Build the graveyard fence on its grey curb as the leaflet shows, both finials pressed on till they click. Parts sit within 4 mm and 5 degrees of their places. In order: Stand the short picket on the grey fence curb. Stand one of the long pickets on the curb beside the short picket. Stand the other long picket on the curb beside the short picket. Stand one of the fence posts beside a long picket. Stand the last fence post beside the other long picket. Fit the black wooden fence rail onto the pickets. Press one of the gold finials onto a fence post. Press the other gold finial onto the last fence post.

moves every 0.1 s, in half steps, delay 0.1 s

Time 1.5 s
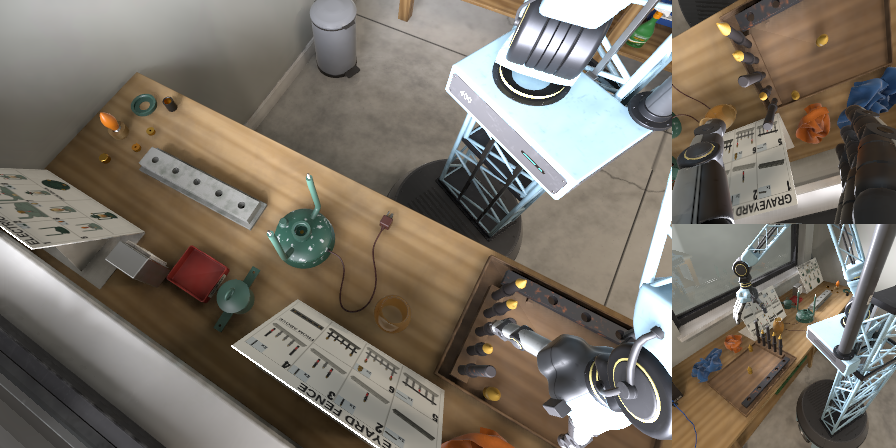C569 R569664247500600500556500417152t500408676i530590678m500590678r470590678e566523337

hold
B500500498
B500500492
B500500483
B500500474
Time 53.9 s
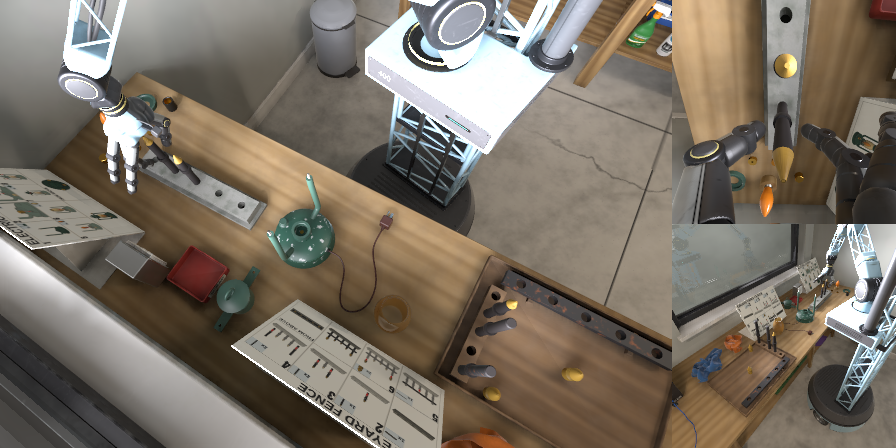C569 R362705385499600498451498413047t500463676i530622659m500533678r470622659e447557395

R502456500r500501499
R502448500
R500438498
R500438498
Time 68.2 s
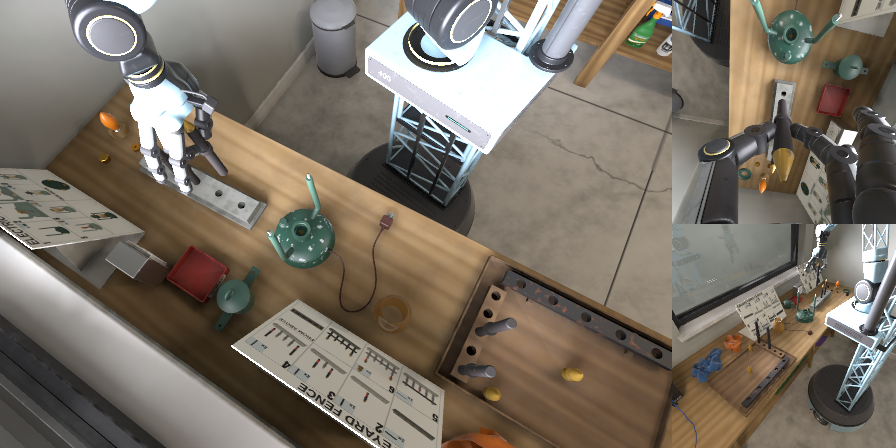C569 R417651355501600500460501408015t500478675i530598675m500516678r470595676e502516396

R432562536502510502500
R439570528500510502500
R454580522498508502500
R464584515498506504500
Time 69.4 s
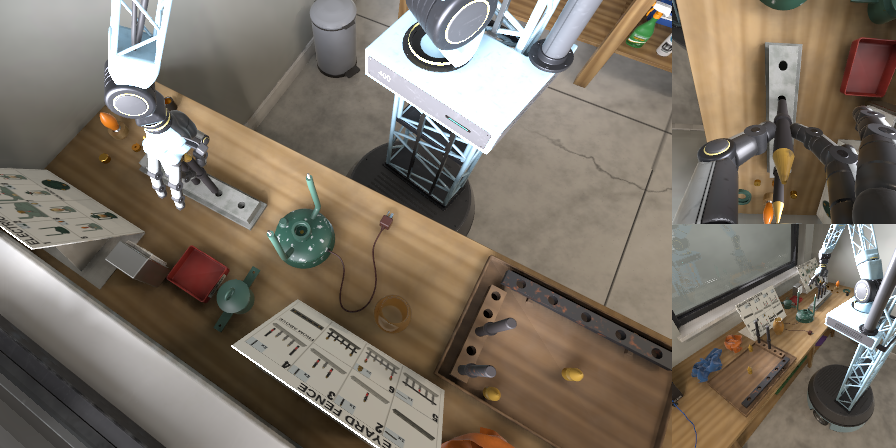C569 R397696366500600499451499413015t500478675i530598675m500516678r470595676e468538387

hold
R502498500
hold
hold
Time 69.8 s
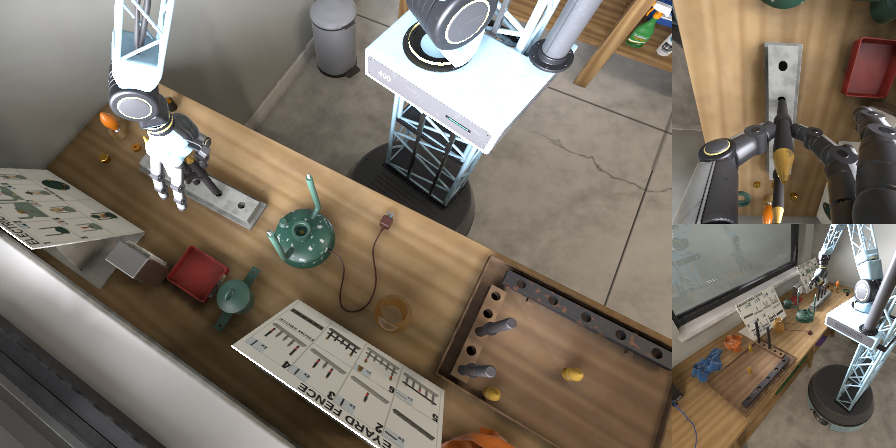C569 R397697365499600499451499413015t500478675i530598675m500516678r470595676e468538386

R502500500
R506500501
R506502501
R504502500
R502504500
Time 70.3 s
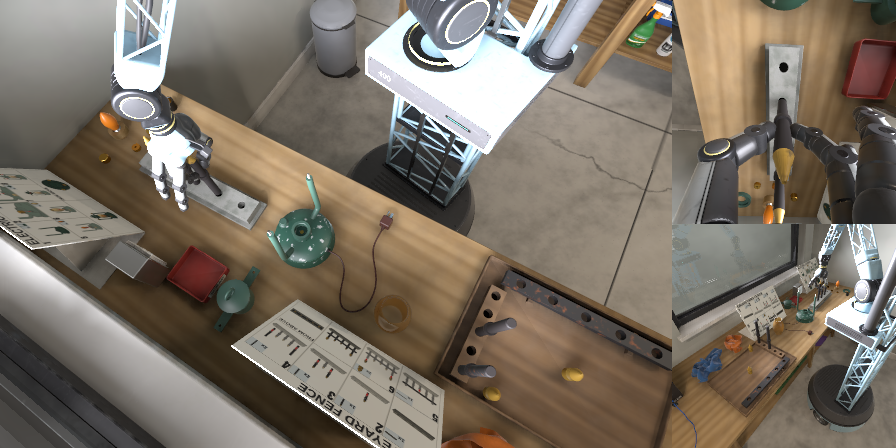C569 R398697366499600499451499413015t500478675i530598675m500516678r470595676e468538386

hold
R500504500
R500504500
R500504500
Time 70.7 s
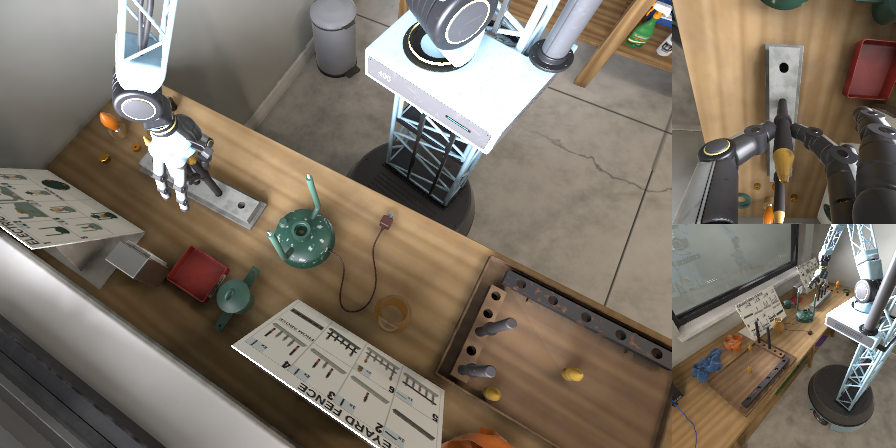C569 R398698366499600499451499413015t500478675i530598675m500516678r470595676e468538386

R500504500
R500506500
R500506500
R500504500
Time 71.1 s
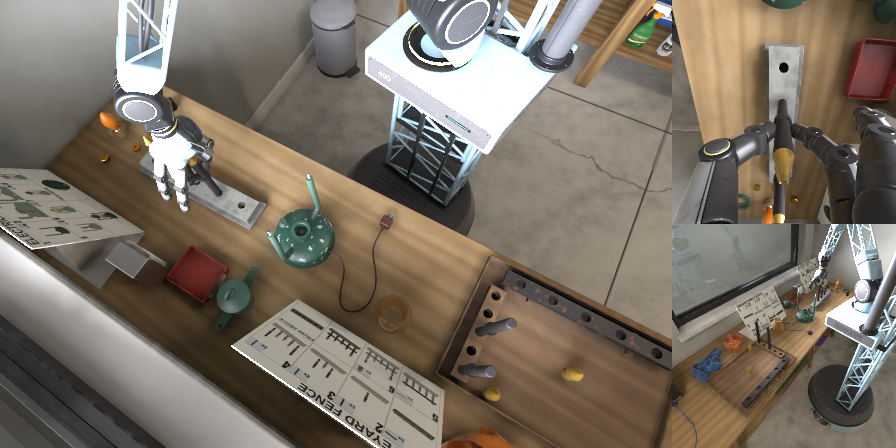C569 R398699365499600499451499413015t500478675i530598675m500516678r470595676e467539386

R500504500
R500504500
R500506500
hold
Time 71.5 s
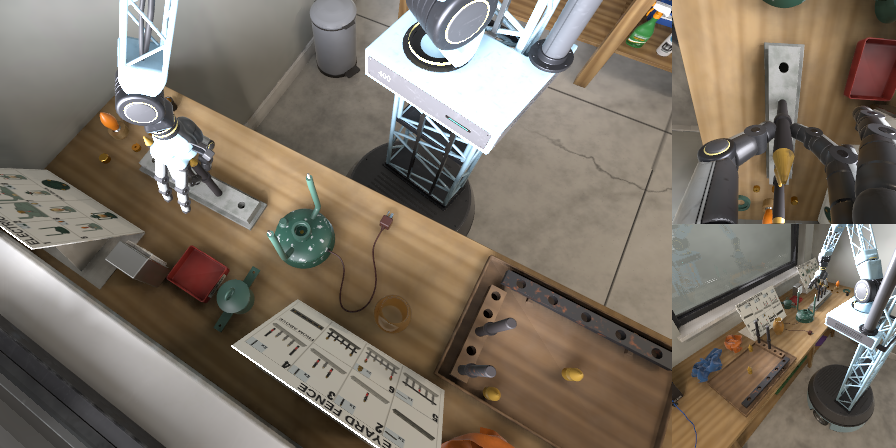C569 R398700365499600499451499413015t500478675i530598675m500516678r470595676e466539386

R502504500
R502504500
R500508500
R500508500
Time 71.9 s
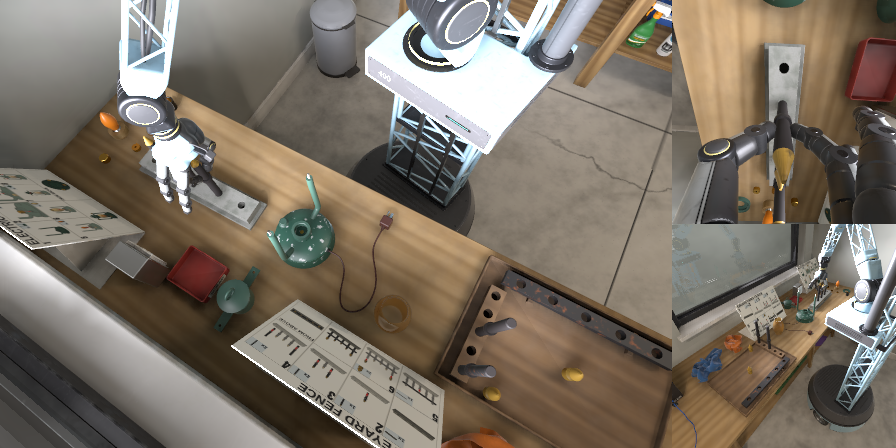C569 R398701365499600499451499413015t500478675i530598675m500516678r470595676e466540386

R500510502
R500508502
R500508500
R500510500
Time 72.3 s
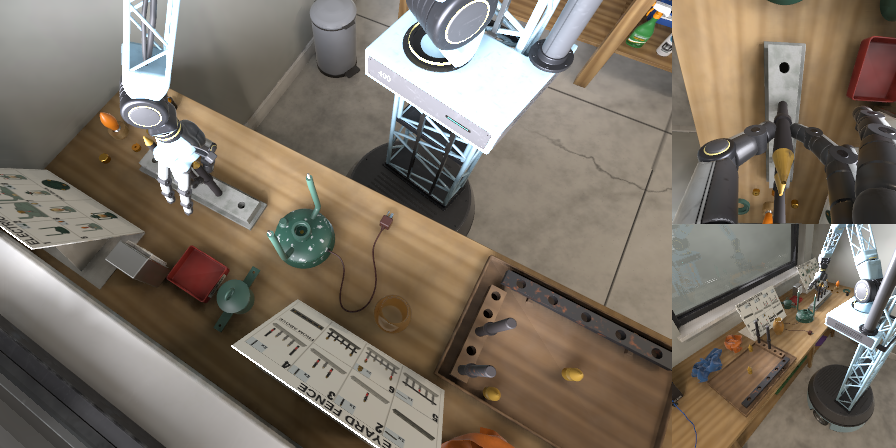C569 R398703366499600499451499413015t500478675i530598675m500516678r470595676e465541386

R502510500
R500508500
R500506500t500519492i500499500m500473488
hold
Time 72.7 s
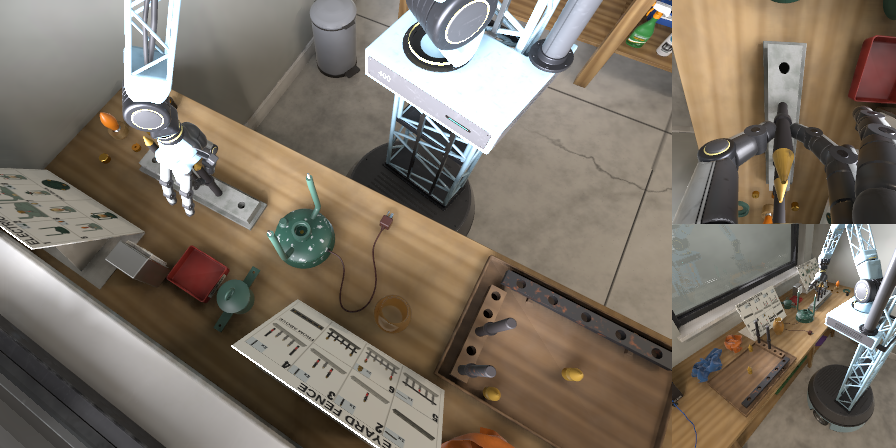C569 R398705366499600499451499413015t500478675i530598675m500516678r470595676e464542385

R500504500
Ri500498501
R500504500
R500500500
hold
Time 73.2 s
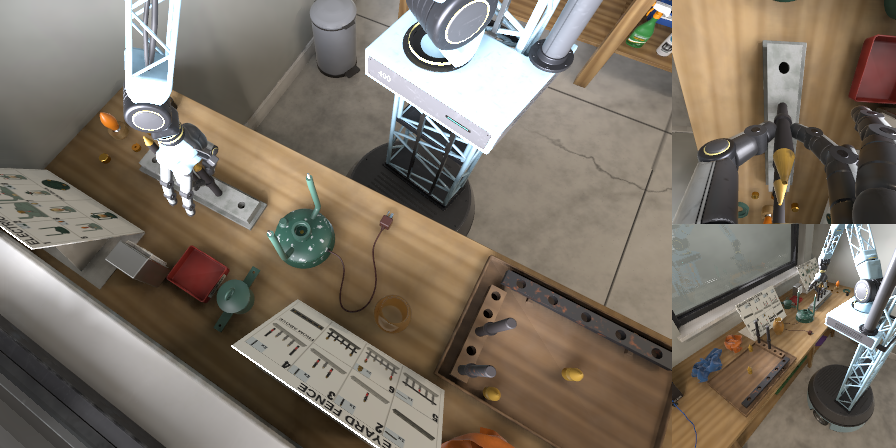C569 R398706365499600499451499413015t500479675i530595676m500516678r470595676e463543385

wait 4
Rt500512496m500482493
Rt500503499m500495499
Rt500499500m500501500
hold
Rt500499500
Rm500500499
Rt500496500m500503500
Rt500491500i500512493m500510500r500512494
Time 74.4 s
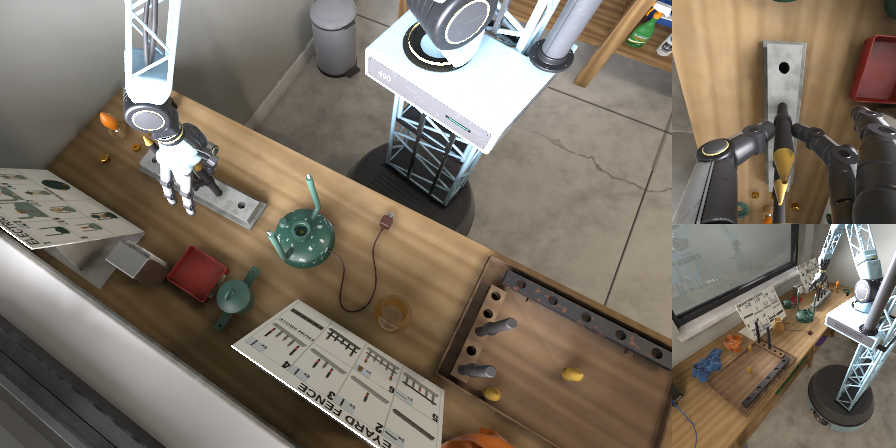C569 R398706365499600499451499413020t500476676i530595677m500519678r470595676e463542385

Rt500487500i500517491m500514500r500519489
Rt500488500i500517490m500512500r500523485
Rt500493500i500516489r500516489
Rt500498500i500512491r500512491
